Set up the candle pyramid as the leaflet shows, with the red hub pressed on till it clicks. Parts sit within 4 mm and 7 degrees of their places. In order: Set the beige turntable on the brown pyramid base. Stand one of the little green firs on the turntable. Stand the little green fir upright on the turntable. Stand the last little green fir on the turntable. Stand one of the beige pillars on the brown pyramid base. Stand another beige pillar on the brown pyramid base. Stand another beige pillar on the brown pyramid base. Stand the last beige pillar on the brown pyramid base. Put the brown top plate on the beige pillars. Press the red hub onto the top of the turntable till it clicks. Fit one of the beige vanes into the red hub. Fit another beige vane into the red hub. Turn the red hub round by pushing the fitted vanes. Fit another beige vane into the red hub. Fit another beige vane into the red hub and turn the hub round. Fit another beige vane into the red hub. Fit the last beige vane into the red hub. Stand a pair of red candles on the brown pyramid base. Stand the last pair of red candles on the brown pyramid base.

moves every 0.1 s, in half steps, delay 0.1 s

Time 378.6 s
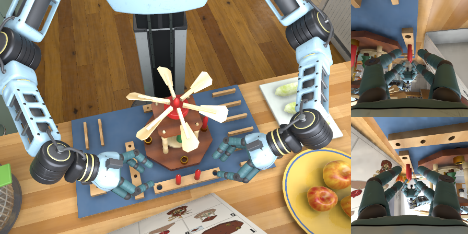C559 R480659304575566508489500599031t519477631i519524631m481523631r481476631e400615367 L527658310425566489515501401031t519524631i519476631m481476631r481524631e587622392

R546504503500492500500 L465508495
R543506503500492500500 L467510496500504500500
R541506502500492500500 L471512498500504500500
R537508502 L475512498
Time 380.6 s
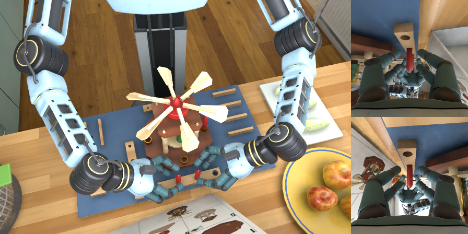C559 R496666304574566514481500598032t519476631i519524631m481523631r481476631e418616362 L516665308425566492511501401032t519524631i519476631m481476631r481524631e579625387

hold
hold
R499498506
hold
hold
R498498503
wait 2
Rt500501500i500499500r500501500 L498500503t500497499i500504499m500504499r500496499
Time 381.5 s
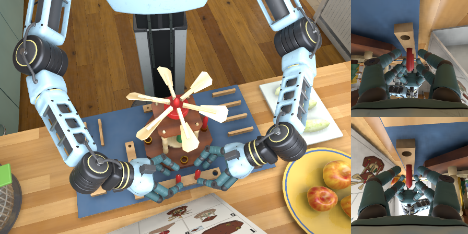C559 R496666304574566514481500598032t519476631i519524631m481523631r481476631e417616362 L516665308425566492511501401032t519524631i519476631m481476631r481524631e579625387

R499500502 L498502503t500494498i500509498m500508498r500492498
R499504502t500504499i500494499m500494499r500505499 L498504503t500498500i500502500m500502500r500498500
R499506502t500504500i500496500m500496500r500504500 L498504503t500496500i500506499m500505499r500495499
R498506503t500503499i500495499m500495499r500504499 L498504503t500501501i500500501m500499501r500500501
R498504503t500502500i500499500m500499500r500501500 L498504503t500497499i500506499m500505499r500495499
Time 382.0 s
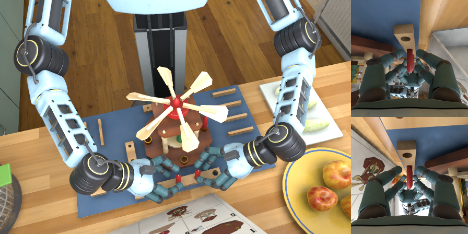C559 R496666304574566514481500598025t519479631i519520631m481520631r481479630e418617362 L516666308425566492511501401023t519520630i519481630m481481630r481519630e579625387

Rt500503499i500495499m500496499r500504499 L499502502t500499500i500501500m500500501r500500501
Rt500499500i500501500m500501500r500499500 Lt500500501i500498501m500499501r500502501
Rt500500501m500501501r500500501 Lt500501501
Rt500499501m500502501
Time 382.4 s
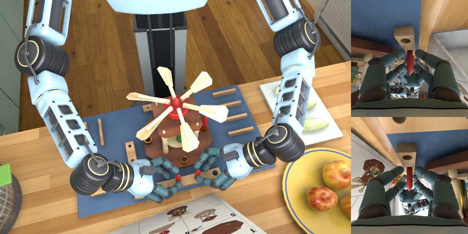C559 R496667304574566514481500598019t519482630i519517630m481518630r481482630e418617362 L516666308425566492511501401019t519518630i519484630m481483630r481517630e578625387

Rt500504501i500496501m500497501r500503501 Lt500495500i500504500m500504500r500496500
Rt500505500i500496500m500495500r500504500 Li500505500
Rt500506500m500495500r500505500 Lt500495500
Rt500506500i500495500m500494500r500505500 Lt500495500i500505500m500504500r500496500
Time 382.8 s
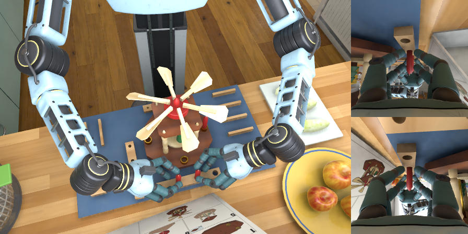C559 R496667304574566514481500598016t519484631i519516631m481516631r481483631e418617362 L516666308425566492511501401014t519515631i519485631m481484631r481516631e578625387

Rt500506500m500495500r500505500 Lt500495500i500505500m500504500r500496500
Rt500506500i500496500m500495500r500505500 Lt500495500i500505500m500504500r500496500
Rt500506500i500495500m500500499r500500499 Lt500495500i500505500m500499500r500501500
Rt500506499i500495500m500500499r500500499 Lt500495500i500505500m500499500r500501500
